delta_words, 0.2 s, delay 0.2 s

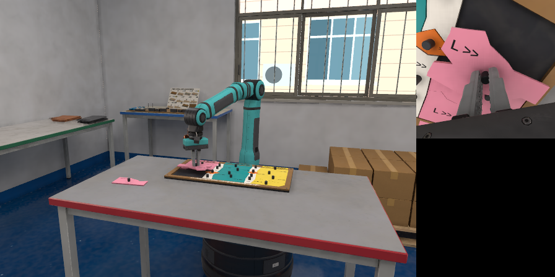R -59 427 1412, 0 100 0, -94 0 -33, 11. Base. Camera 477, 0 21 98, 100 0 0

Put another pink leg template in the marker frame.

R down 16 tipaway 0 close 11
